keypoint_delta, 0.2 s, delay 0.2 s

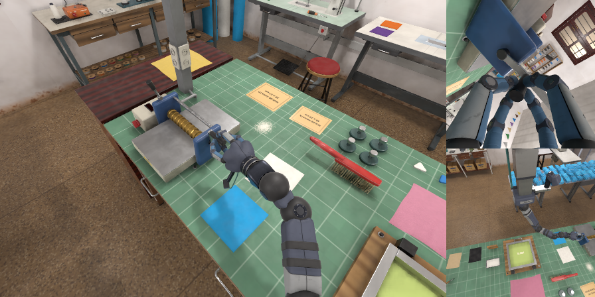R -10 509 448, -53 24 81, -19 -97 17, 16, tips 0 -17 147, 17 0 145, -1 15 146, -15 -2 146. Base. Head -44 51. Camera 1550, 0 78 63, 100 0 0

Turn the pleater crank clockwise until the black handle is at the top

R508500508498485503507514500t500514492i487493494m507490495r509503495 B500500500
